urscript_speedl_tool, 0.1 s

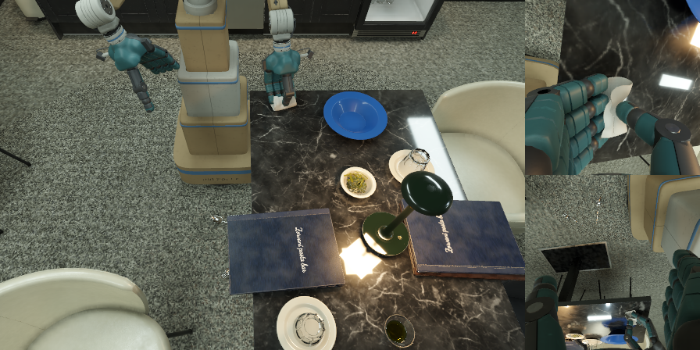R -339 749 799, 37 93 -4, 11 0 99, 156, tips 0 -96 181, 43 93 184, 14 93 184, -14 93 184, -43 93 184. L 101 858 856, 10 94 -34, 27 -35 -89, 9, tips 0 19 180, 43 -16 183, 14 -16 183, -14 -16 183, -43 -16 183. Camera 1630, 2 86 51, 100 -2 0

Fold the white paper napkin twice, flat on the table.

speedl(in_tool([0.000, 0.000, 0.000, 0.00, 0.00, 0.00]), a=5) # right
rq_move(0) # right
set_thumb([0.000, 0.000, 0.000]) # right
set_index([0.000, 0.000, 0.000]) # right
set_middle([0.000, 0.000, 0.000]) # right
set_ring([0.000, 0.000, 0.000]) # right
set_little([0.000, 0.000, 0.000]) # right
speedl(in_tool([0.002, 0.015, 0.004, 0.14, 0.00, 0.00]), a=5) # left
rq_move(222) # left
set_thumb([0.000, 0.034, 0.001]) # left
set_index([0.000, -0.024, 0.002]) # left
set_middle([0.000, -0.024, 0.002]) # left
set_ring([0.000, -0.024, 0.002]) # left
set_little([0.000, -0.024, 0.002]) # left
